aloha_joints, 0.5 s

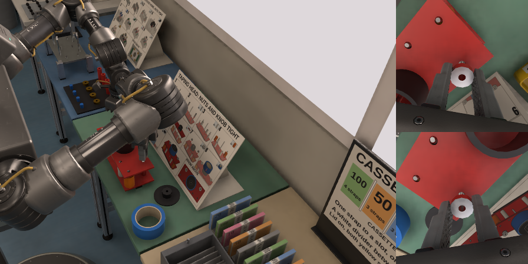R joints 115 1 -114 105 -61 18 -130, 459 -24 121, -1 0 -100, 60 80 -1, 26. L joints 114 23 -116 119 -66 13 127, 456 167 122, -1 1 -100, 84 54 0, 26. Torso joints 691. Camera 105 -903 1064, 40 63 -66, 87 -49 6
[1.997, 0.400, -2.017, 2.076, -1.153, 0.219, 2.208, 0.24, 1.999, 0.019, -1.998, 1.833, -1.063, 0.315, -2.264, 0.24, 0.691]

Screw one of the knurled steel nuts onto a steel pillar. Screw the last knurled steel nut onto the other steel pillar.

[1.993, 0.400, -2.016, 2.075, -1.151, 0.214, 2.207, 0.00, 1.997, 0.019, -1.999, 1.834, -1.063, 0.313, -2.264, 0.00, 0.691]
